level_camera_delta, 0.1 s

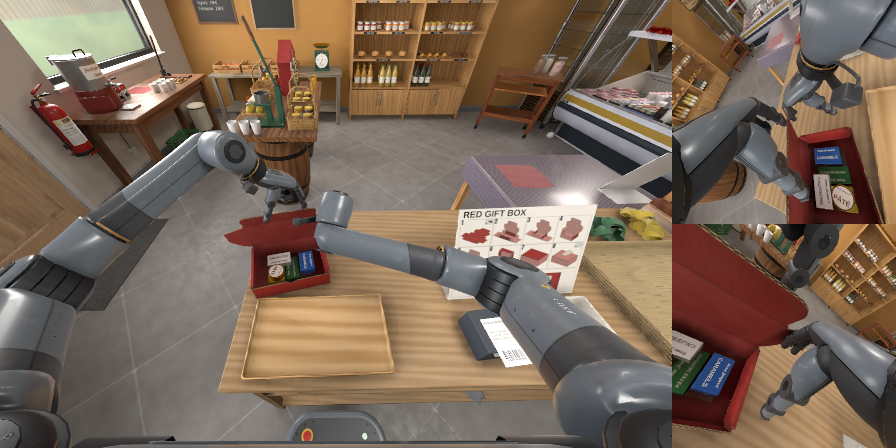R -22 524 473, 0 100 1, -3 -1 100, 92, tips 16 -8 123, 28 100 125, 6 101 124, -13 40 67. L -136 416 458, -5 100 -3, -79 -6 -61, 66, tips 17 13 122, 28 -96 126, 6 -44 75, -13 -40 66. Base. Head 0 46. Camera 1523, 0 72 70, 100 0 0

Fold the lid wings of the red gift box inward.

R500500501500500500501t500499500i500502500m500500500r500500499 L503506489500501498499t500500500i500499500m500500500r500500500 B500500500 E500500
